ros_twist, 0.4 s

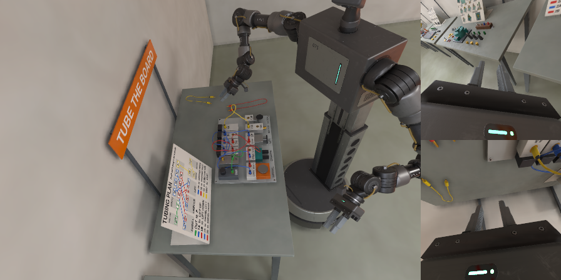R 428 -467 1036, 70 -19 -69, 30 95 4, 36. L 449 466 1087, 86 24 -45, -8 -81 -59, 28. Base. Camera 838 644 2083, -15 -62 -77, -88 43 -18

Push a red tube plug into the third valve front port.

right_twist: {linear: {x: -0.138, y: -0.037, z: -0.162}, angular: {x: -0.07, y: -0.01, z: -0.04}}
right_gripper: {position: 0.036}
left_twist: {linear: {x: 0.000, y: 0.000, z: 0.000}, angular: {x: 0.00, y: 0.00, z: 0.00}}
left_gripper: {position: 0.028}
cmd_vel: {linear: {x: 0.000, y: 0.000}, angular: {z: 0.000}}
